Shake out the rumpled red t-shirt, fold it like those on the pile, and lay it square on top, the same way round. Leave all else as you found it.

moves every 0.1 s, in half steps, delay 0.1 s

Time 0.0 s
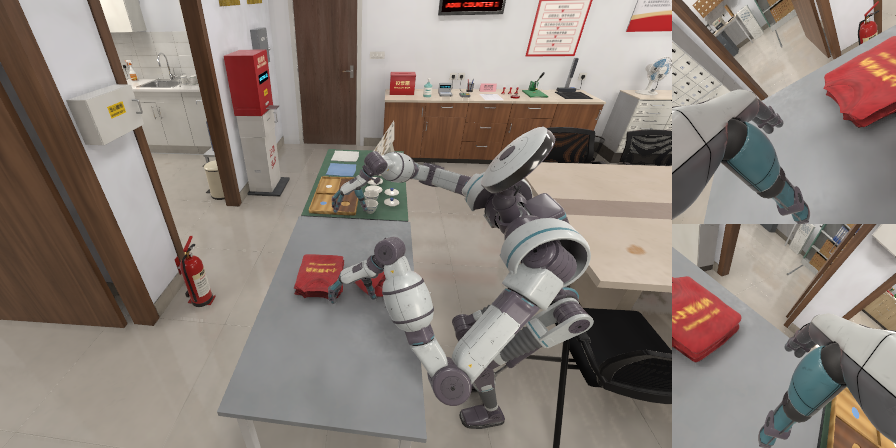C534 R518721606500600500400500501119t521487652i530630654m506630655e629710670 L514734473500600500600500499119t521514652i530370654m506370654e586760406

hold
R508504492500496500500t500502500i500499500m500499500
R517510480500492500500t500508502i500495501m500497500
R530516463500486500500t500503501i500497501
R541522450500480500500t500505501i500497501m500499500
R548528440500478500500t500512502i500492502m500497500
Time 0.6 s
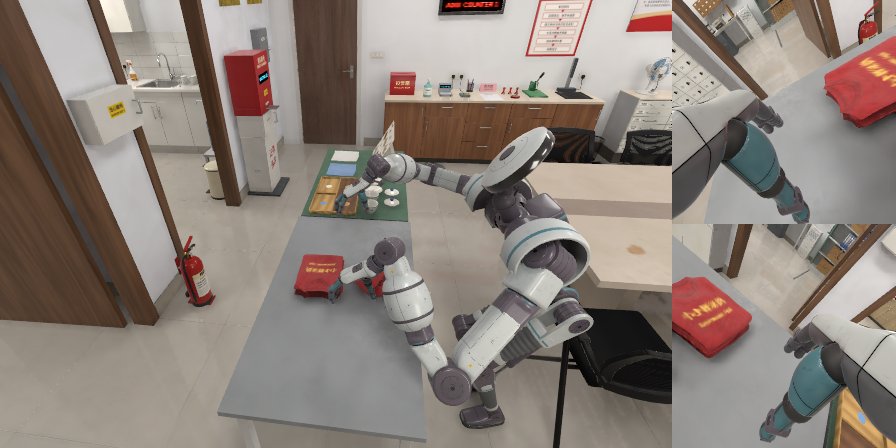C534 R522723601500600500400500494115t521491653i530626655m506628654e631710670 L514734473500600500600500499119t521514652i530370654m506370654e586760406

R550530439500476500500t500501500i500498500m500498500
R550530439499476498500t500501499i500497499m500495500
R550528439497476499500t500499499i500499499m500495500
R549528437497476499500i500495499m500492500
R548528440499476498500t500504500i500495500m500495500
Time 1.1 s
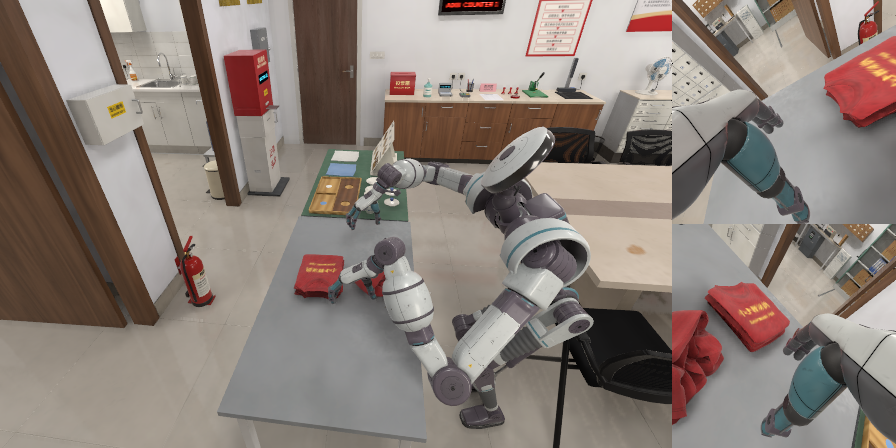C534 R536731585499600500404499473104t522497653i530620655m506622654e637710672 L514734473500600500600500499119t521514652i530370654m506370654e586760406

R548528440499476498500t500504500i500496500m500493500
R551528441497476499500t500504500i500495500m500495500
R545526448498478501500t500504500i500495500m500495500
R535518459500484500500t500504500i500495500m500495500
R520512476499490498500i500496500m500495500
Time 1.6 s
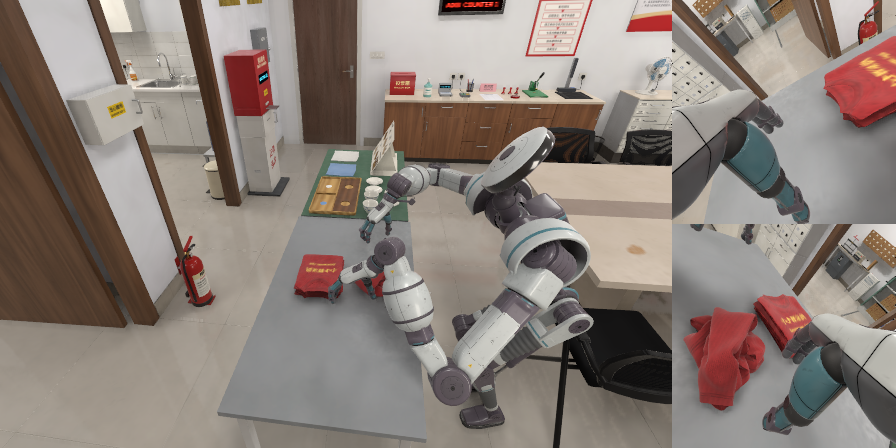C534 R548738571499600501411499454090t522503654i530612655m506613654e639712672 L515733473500600500600500499119t521514652i530370654m506370654e586760406

R509506490t500503500m500496500
R501502497t500501500i500499500m500499500
Rt500509500i500494500m500497500
Rt499500500i500499500m500499500
Rt500501500i500498500m500499500
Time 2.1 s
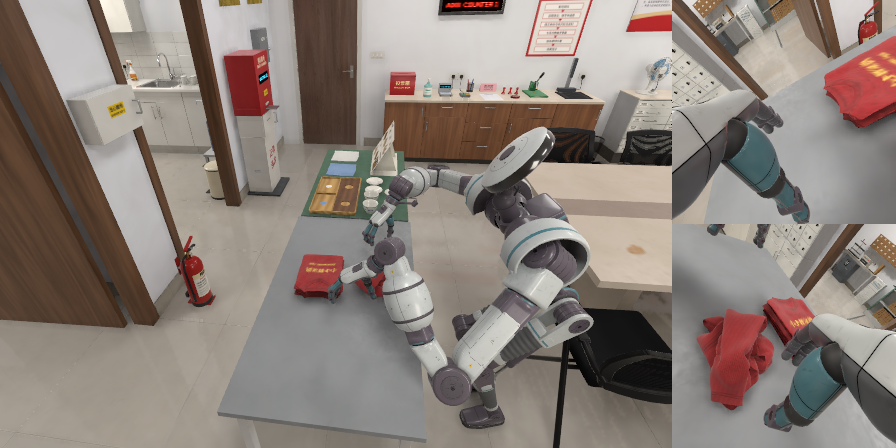C534 R550739568500600500413500451078t522509654i530606655m506608654e638713671 L514733473500600500600500499119t521514652i530370654m506370654e586760406

R502502499t500499500i500501500m500499500
R508508494502498499500t500503500i500498500
R518518486502496499500t500509500i500493500m500497500
R530530478503492497500t500501500i500498500m500497500
R537540475502490495500t500502500i500498500m500495500
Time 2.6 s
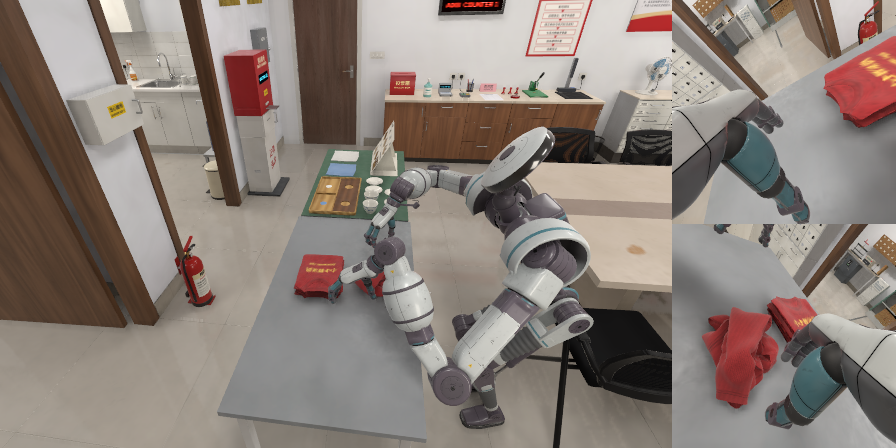C534 R553742567500600501414501450071t521513654i530602655m506606654e638714671 L514734473500600500600500499119t521514652i530370654m506370654e586760406

R533544475502490495500t500502500i500498500m500499500
R527546477502492495500t500512499i500491499m500497499
R521550482502492495500t500501500i500497500m500497500
R514554487503494497500t500501500i500499500m500495500
R510556489t500501500i500499501m500499501
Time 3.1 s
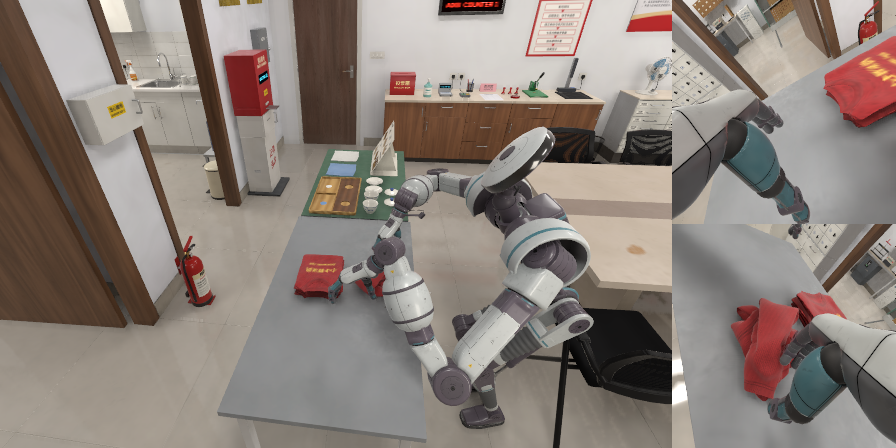C534 R560754561505600504418506443061t521518653i530597654m506601654e639718670 L514734473500600500600500499119t521514652i530370654m506370654e586760406

R508554492t500509499i500494500m500499500
R505546496t500502500i500499500m500498500
R502534499t500499500
R502518499i500503500
hold
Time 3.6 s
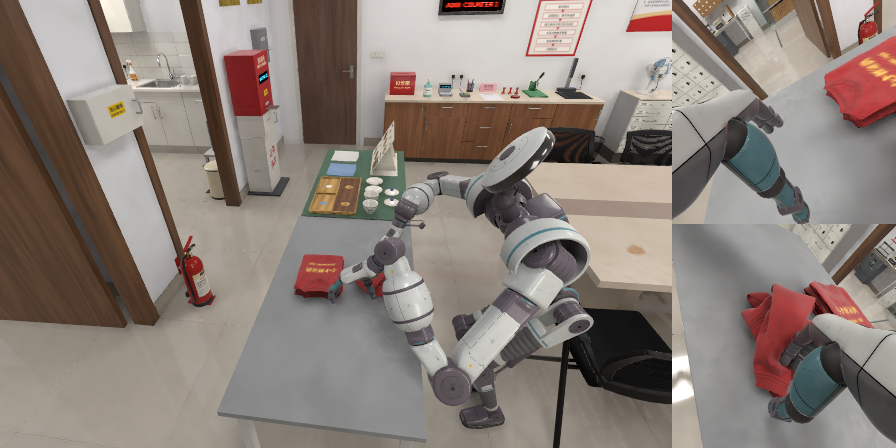C534 R562765560505600504418507443057t521520653i530596655m506598654e641723669 L514733473500600500600500499119t521514652i530370654m506370654e586760406

Ri500501500
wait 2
R500502500
R500504500
R500506500
R500506500
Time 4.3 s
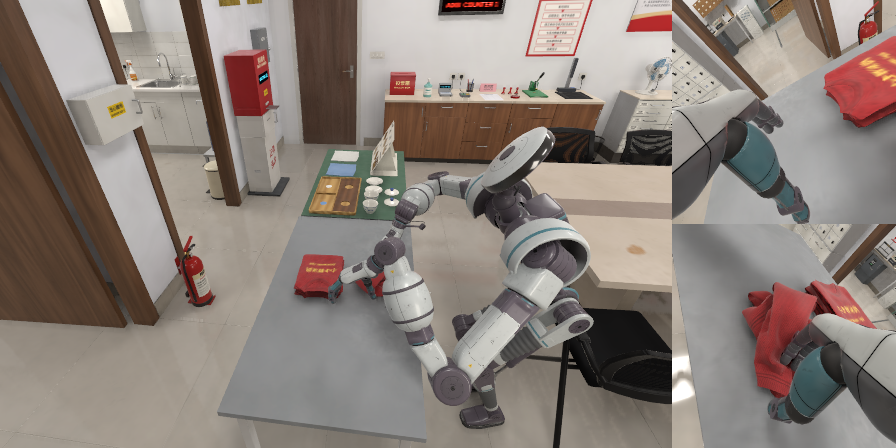C534 R562766560505600504418506443058t521519653i530597655m506598654e642723669 L514734473500600500600500499119t521514652i530370654m506370654e586760406

hold
R500504500
R500504500
R500506500
R500506500i501501500
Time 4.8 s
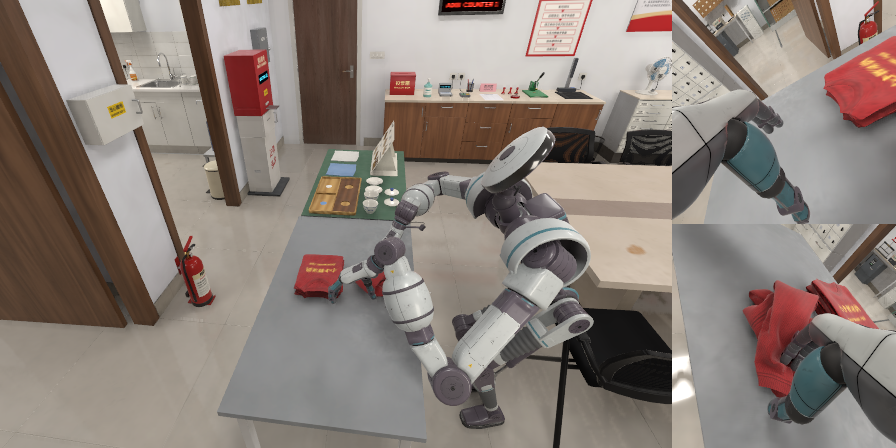C534 R562767560505600504418506442058t521519653i530597655m506598654e642723669 L514734473500600500600500499119t521514652i530370654m506370654e586760406

hold
hold
R501504502
Ri500501500
hold
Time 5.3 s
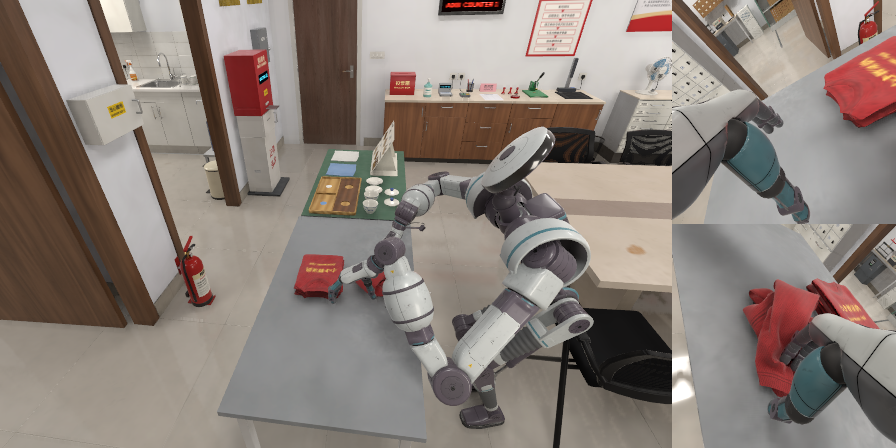C534 R562768560505600504418506443058t521519653i530598654m506598654e642723669 L514734473500600500600500499119t521514652i530370654m506370654e586760406

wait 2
R500504500
Ri499500501m499499500
R500506500
Rt500502500i500499500m500498500
Rt500503500i500498500m500499500
Rt501511499i500493499m501496499
Rt500502500i500498500m500499500
Rt500509499i500493499m500496500
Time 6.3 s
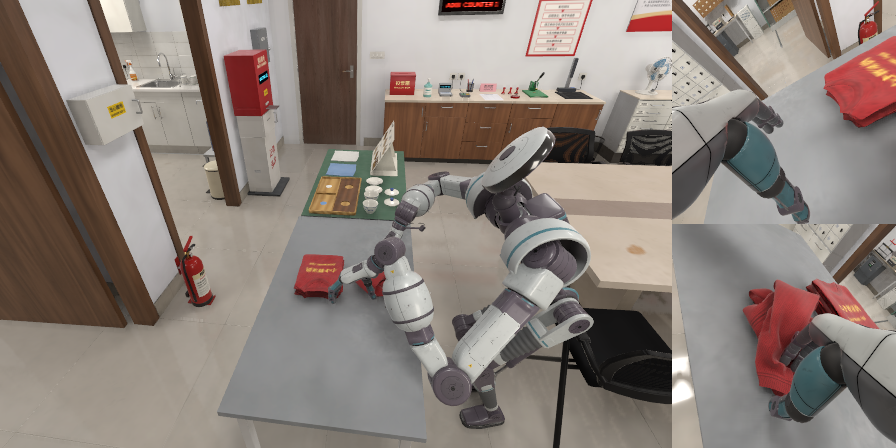C534 R562768560504600504418506442049t522525653i530594654m506595654e643723669 L514734473500600500600500499119t521514652i530370654m506370654e586760406

R503506501t499499500i500499500m500499500
Rt500501500
Rt501509498i500493499m500497499
Rt500500501i500499500m500499500
Rt500499501i500497501m500496501
Rt500501500i500498500m500500501
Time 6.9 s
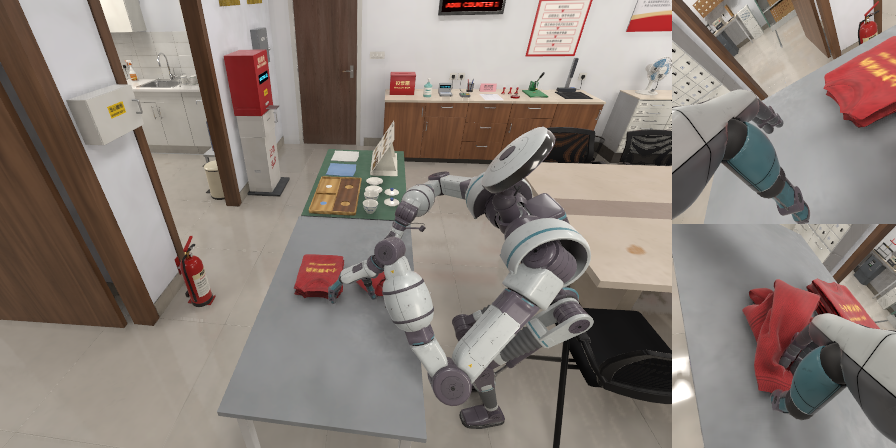C534 R562768560504600504418506442040t522530653i530590654m506591654e643723669 L515734473500600500600500499119t521514652i530370654m506370654e586760406

R501506502t501516496i500490498m500495499
Rt502527493i500483496m500492498
Rt502529491i500481495m500490497
Rt502521493i500485496m500491498
Rt501512496i500490498m500492499
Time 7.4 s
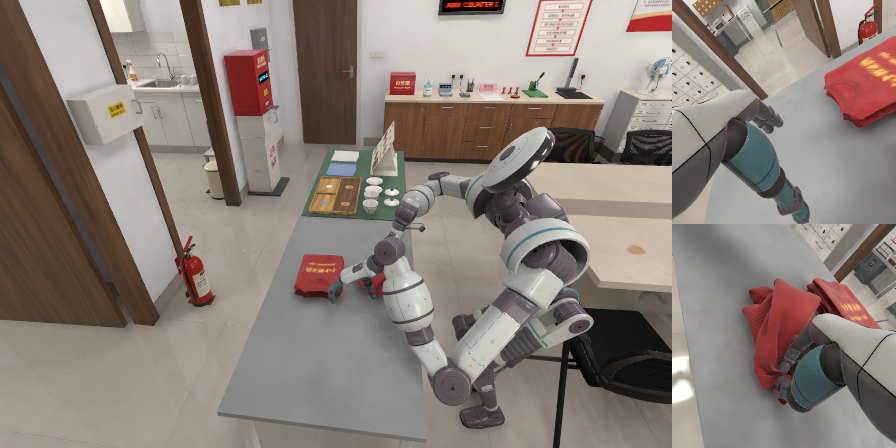C534 R562769560505600504418506442004t523554647i530574651m506582652e643724669 L514734473500600500600500499119t521514652i530370654m506370654e586760406

R500504500t501507499i500493499m500496500
Rt500502501i500495500m500499501
Rt499499501i500497500
R500504500t499496502i500498500m500500501
R500506500t499495502i500500501m500500501
Rt499494502i500502501m500501501
Rt500494502m500501501
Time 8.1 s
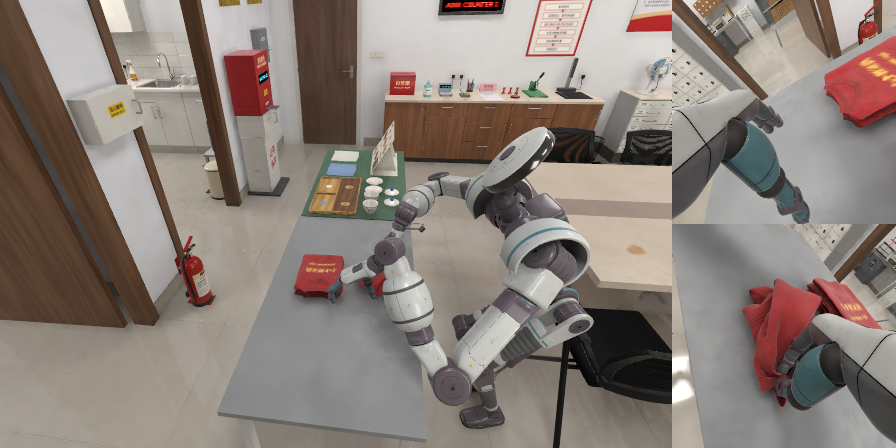C534 R562769560505600504418506443004t522550650i530573652m506577653e643724669 L514733473500600500600500499119t521514652i530370654m506370654e586760406

Rt500494502i500504501m500502501
Rt500492502i500505502m500502501
Rt499491502i500506502m500502501
Ri500506502m500502501
Ri500507502m500502501
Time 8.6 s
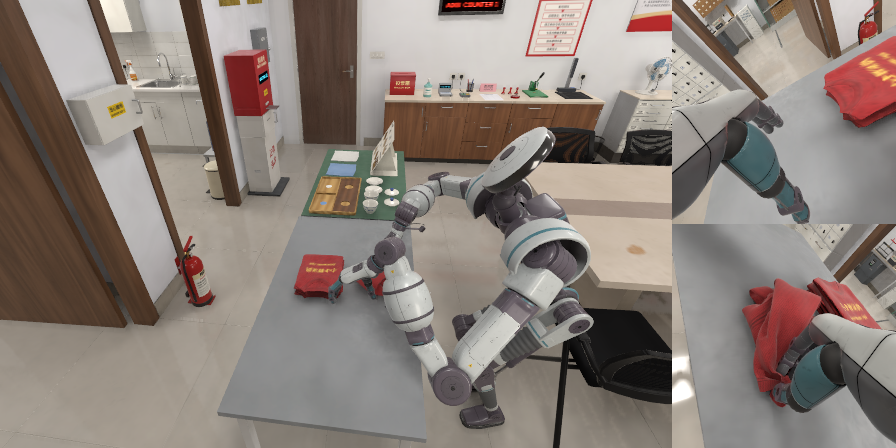C534 R562769560505600504418506443016t522540653i529574653m506578654e643724669 L515733473500600500600500499119t521514652i530370654m506370654e586760406

Rt500501500i500504502m500499501
Rt501506499i500503501m500499500
Rt501511497i500499500m500498499
R500506500t501514496i500497499m500497498
Rt501513496i500495499m500496499
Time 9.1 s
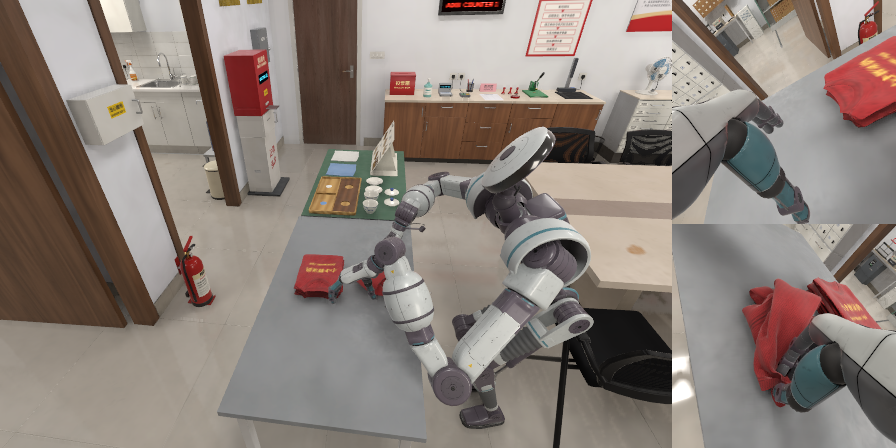C534 R562769560505600504418506442011t522544652i529573653m506577654e643724669 L515733473500600500600500499119t521514652i530370654m506370654e586760406

R501504502t502519493i500490496m500494498
R501504502t503522490i500486494m500492497
Rt503523490i500485494
R500506500
Rm501494498
Rt503523490i499483494
hold
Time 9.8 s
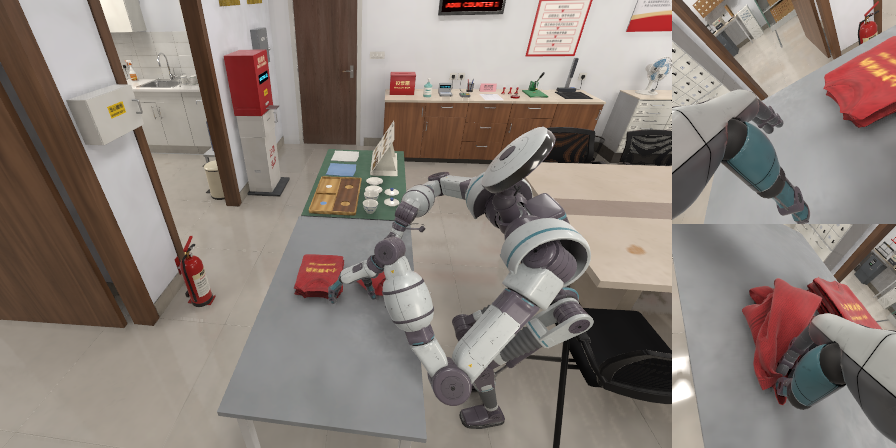C534 R562769560505600504418506443000t522552650i530572652m506572652e643724669 L515733473500600500600500499119t521514652i530370654m506370654e586760406

Rm500493498
Rt503524490i500482494
Rm500493497
Rt503525489i500482493
R501506502t503526489i500481493m501492497
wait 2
Rt503527488m500492496
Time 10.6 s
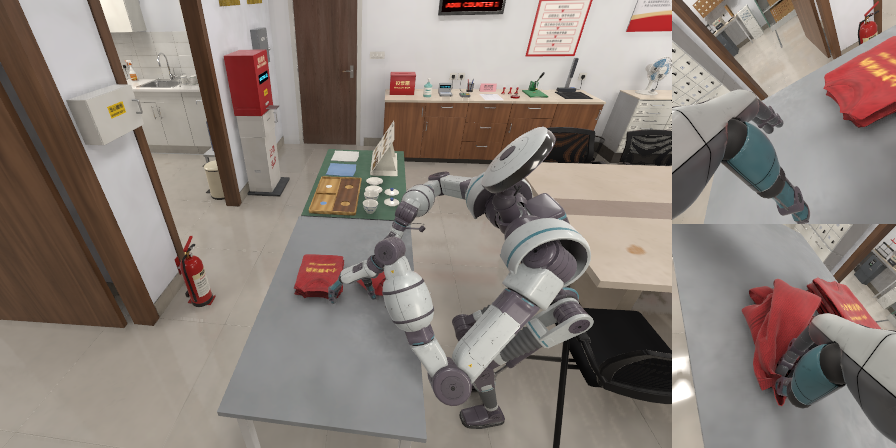C534 R562769560504600504418506443000t523551651i531571654m506571653e643724669 L515733473500600500600500499119t521514652i530370654m506370654e586760406

Ri498481492
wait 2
R498486496
R496468491500498500500i500480492
R494444485499498503500
R489424481497496503500
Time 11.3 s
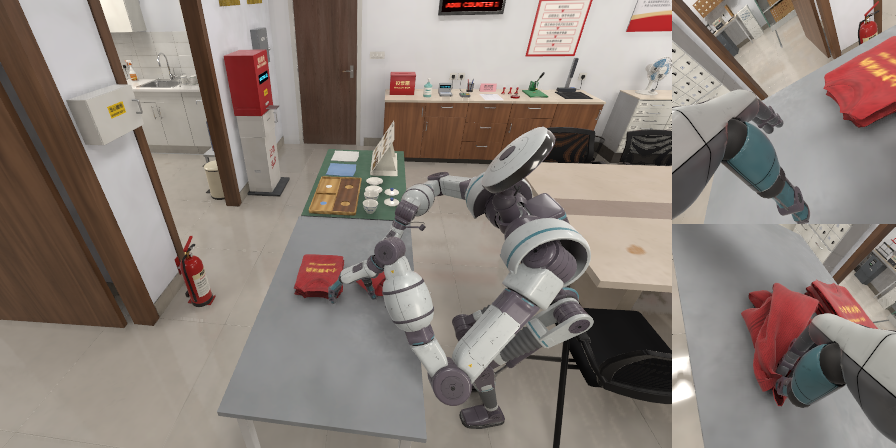C534 R562766559505600504419506442000t522551651i530571654m506570653e641724669 L514734473500600500600500499119t521514652i530370654m506370654e586760406

R487414480497496503500
R484414478495496504500t503527488
R482414479495496504500
R483414481493496505500
R487432486493498505500m501492497
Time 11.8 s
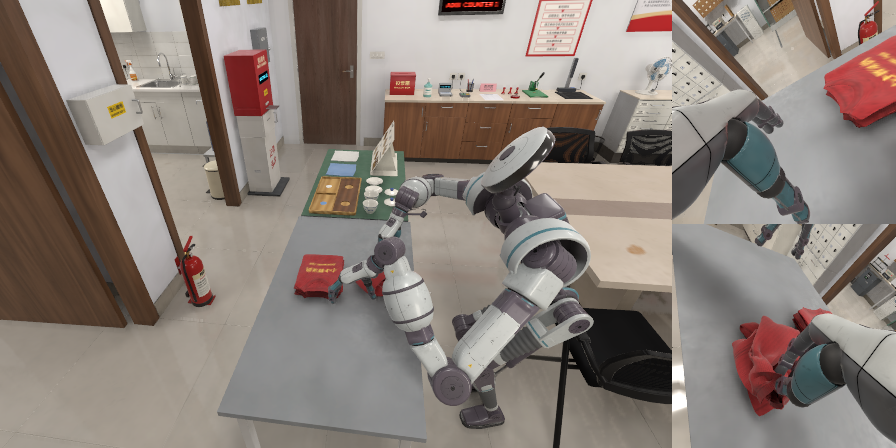C534 R558745554501600501421501439000t522551651i531572654m506570653e631724666 L514734473500600500600500499119t521514652i530370654m506370654e586760406

R494466492495498504500
hold
hold
hold
hold
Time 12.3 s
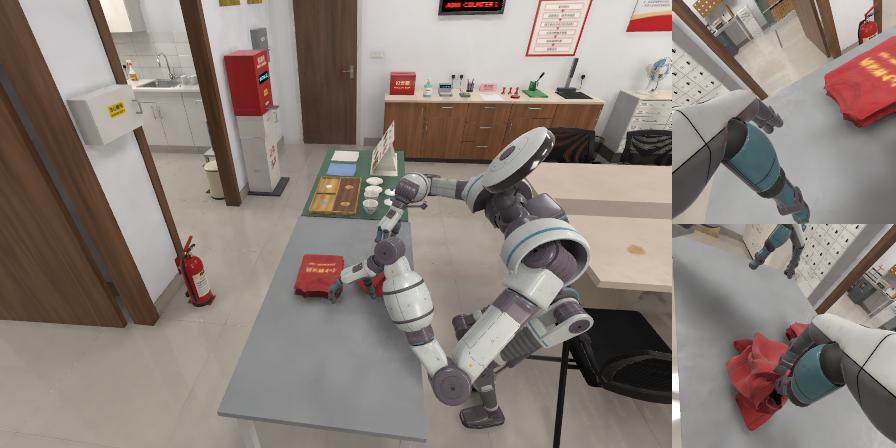C534 R556736551498600497422497438000t523551651i531572654m507570653e627723665 L514733473500600500600500499119t521514652i530370654m506370654e586760406

hold
hold
R490486491t503528487
R477470482500498500500
R463454470500496500500
R454442463501496502500
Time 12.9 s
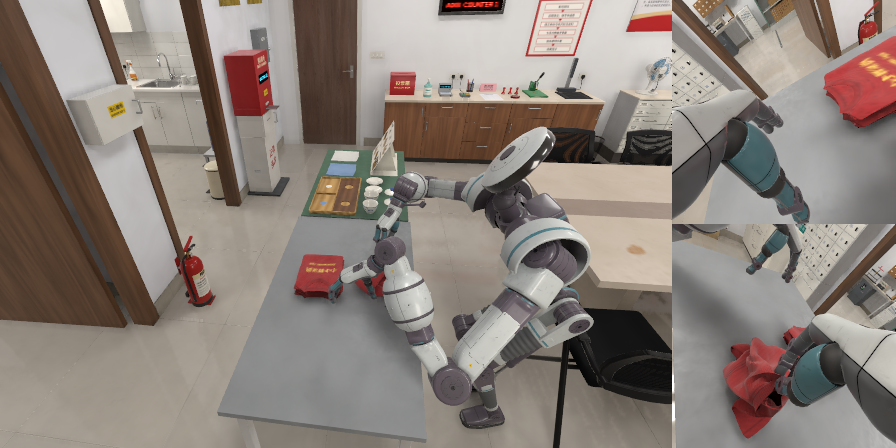C534 R553732549498600497422496437000t523552651i531572654m507570653e622724662 L515733473500600500600500499119t521514652i530370654m506370654e586760406

R453430461499496503500i498479491
R458426464499494503500
R469424468496494506500
R477422471491496510500
R483420475485496515500
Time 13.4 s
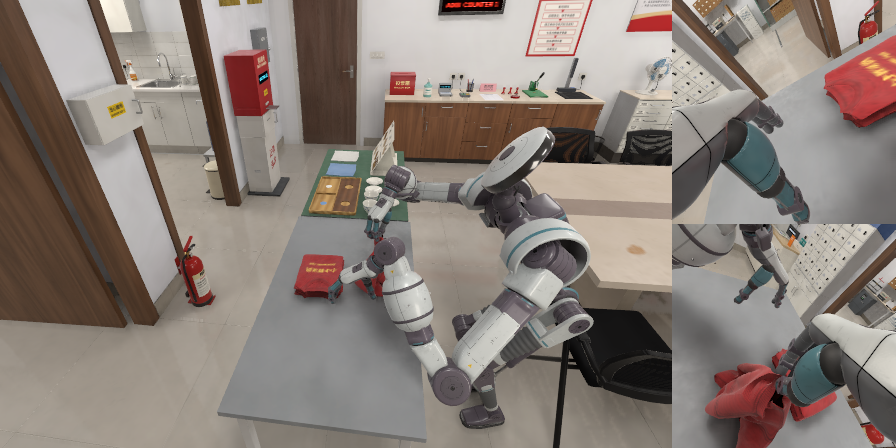C534 R543713540494600495425493434000t522552651i530572654m507570653e600724650 L514734473500600500600500499119t521514652i530370654m506370654e586760406

R482418479482496519500
R483416481481494521500
R485412480481494521500e478498485
R487412480481494521500
R488412481480496519500t503527488m500491496
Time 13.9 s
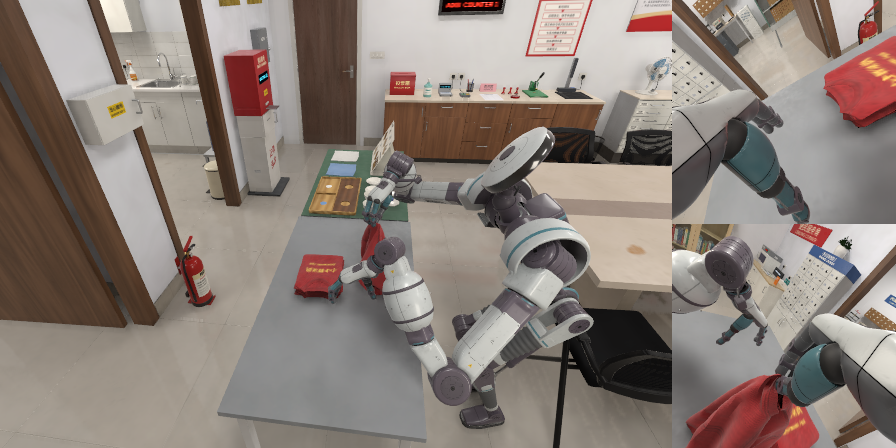C534 R538691533479595479431470434000t522552651i530572654m507570653e593721646 L515734473500600500600500499119t521514652i530370654m506370654e586760406

R492412486480496519500
R496414486479494522500
R498418486479494522500
R499420487478496520500i499478491
R500422489476494521500e488514481
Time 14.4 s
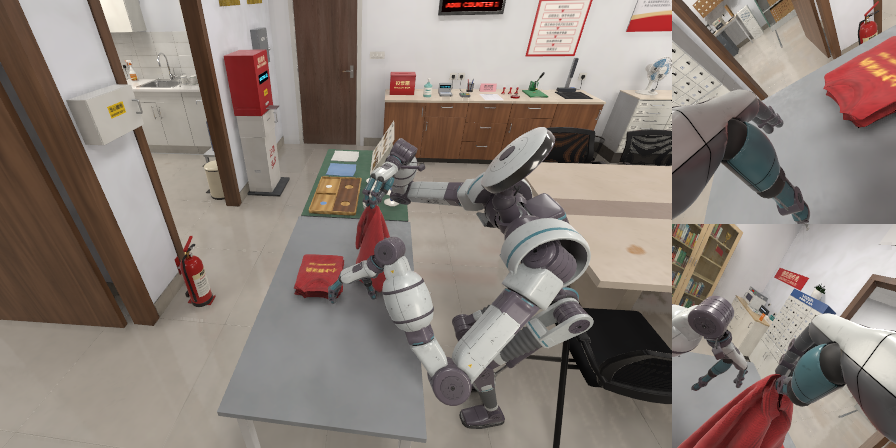C534 R536668528464585461442447438000t522552651i530573655m506570654e587719643 L515733473500600500600500499119t521514652i530370654m506370654e586760406

R502426490475494522500e488524477
R501428491475494522500t503527488
R501428491475492522500
R501428491472492521500
R501432491472492521500i499476490
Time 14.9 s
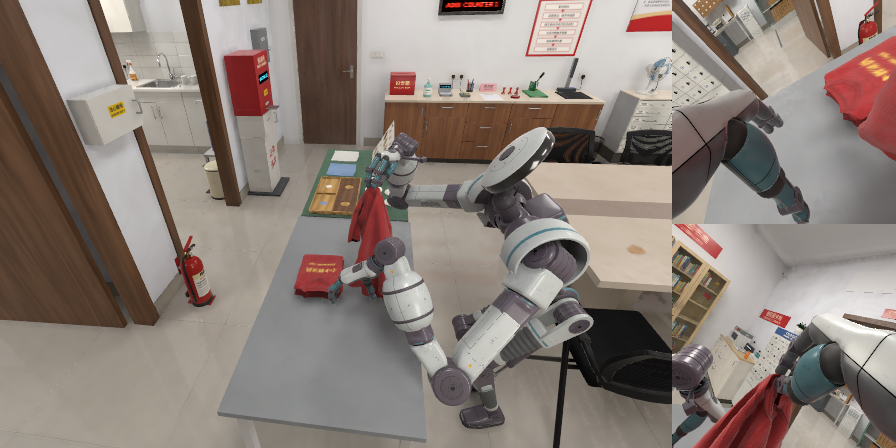C534 R536647525453566442457425450000t522553651i530573655m506570654e584723637 L514734473500600500600500499119t521514652i530370654m506370654e586760406

R501434491472494521500
R499434492473494523500e478534453
R501436491473492523500
R501438491473492523500
R499438492472494521500
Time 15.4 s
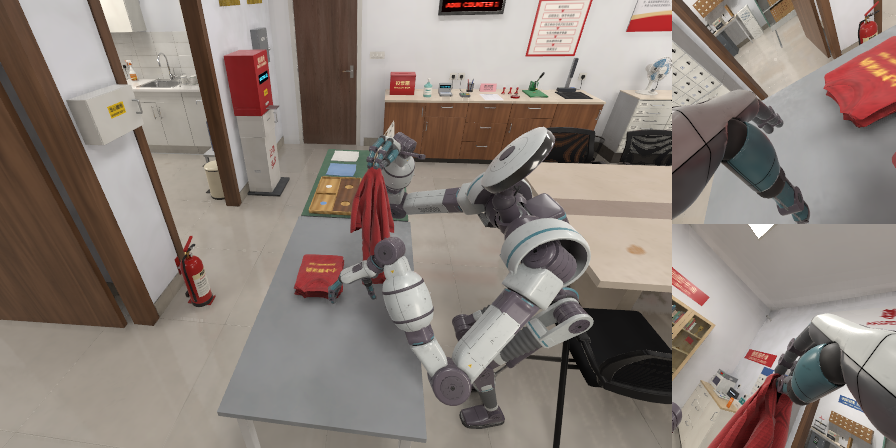C534 R536629522447541425475409468000t522553651i531573655m506570654e579730628 L514734473500600500600500499119t521514652i530370654m506370654e586760406

R499440494474494520500
R500450496479494518500
R498466496484496513500e492512477
R499482498490498507500e499506492
Rt504526488m500491496e502504499
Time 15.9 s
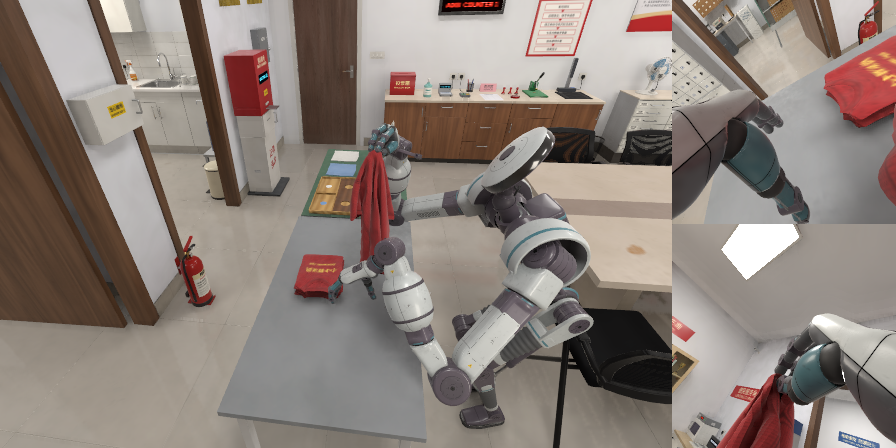C534 R536615521447518417490402485000t522554651i531573655m506570654e574734617 L514733473500600500600500499119t521514652i530370654m506370654e586760406

hold
hold
hold
hold
hold
